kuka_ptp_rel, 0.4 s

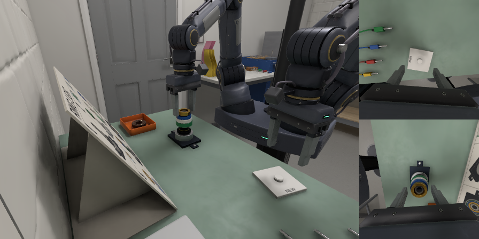R joints -47 35 -41 94 3 63 102, 464 -118 996, -1 1 -100, 100 -5 -1, 62. L joints -11 22 -4 102 -22 61 -2, 444 204 980, 0 0 -100, -35 -94 0, 75. Torso joints 503. Base. Camera 875 302 1223, -62 -67 -41, -73 68 0

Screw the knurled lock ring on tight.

R: PTP_REL {A1 4.17, A2 -1.69, A3 6.63, A4 -0.11, A5 -4.78, A6 0.38, A7 -22.75}
